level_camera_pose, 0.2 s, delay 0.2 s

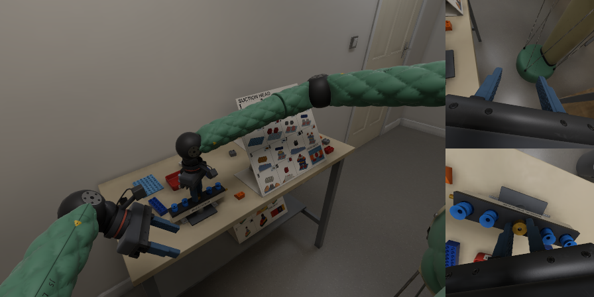R -126 572 629, 0 100 0, -39 0 -92, 23. L -146 471 366, 76 64 13, 17 0 -99, 60. Base. Camera 660, -3 52 86, 100 6 0
R469643407500600500461500408023 L463618341576564513517500401060 B500500500

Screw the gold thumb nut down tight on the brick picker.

R469643407500600500444500417000
